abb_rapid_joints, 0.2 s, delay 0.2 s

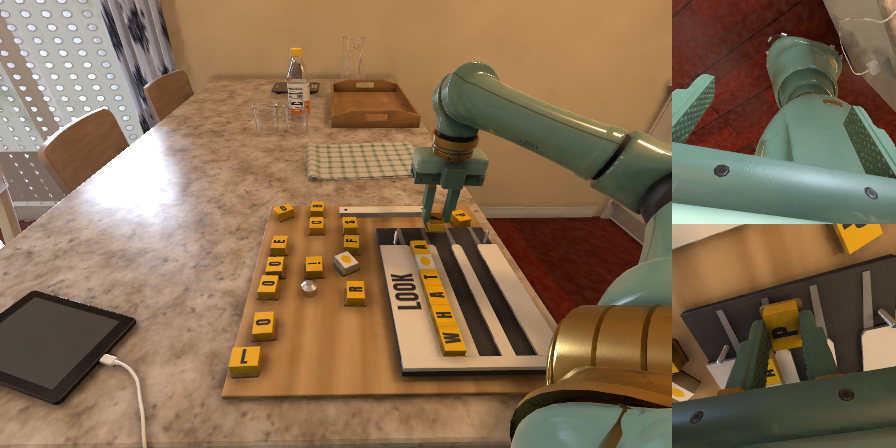R joints -31 83 54 104 134 -128 -79, 373 -541 69, 2 1 -100, -73 -68 -2, 26. L joints 148 46 -86 114 -96 139 -156, 320 188 315, 0 0 -100, 0 -100 0, 110. Torso joints 275. Base. Head -45 36. Camera 153 -63 406, 57 -57 -59, -71 -71 0
T_ROB_R: MoveAbsJ [-31.3,83.5,53.8,103.6,133.9,-127.7,-79.1], vmax, fine, tool0;
T_ROB_R: g_MoveTo 25.9;
T_ROB_L: MoveAbsJ [147.7,45.6,-86.3,113.6,-95.5,139.2,-156.0], vmax, fine, tool0;
T_ROB_L: g_MoveTo 110.0;
Set_torso [275.2];
Set_base [0.0,0.0,0.0];
Set_head [-45.0,36.0];

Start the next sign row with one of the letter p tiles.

T_ROB_R: MoveAbsJ [-31.1,81.9,53.9,103.7,133.5,-129.1,-81.9], vmax, fine, tool0;
T_ROB_R: g_MoveTo 0.0;
Set_base [0.2,-0.2,0.0];
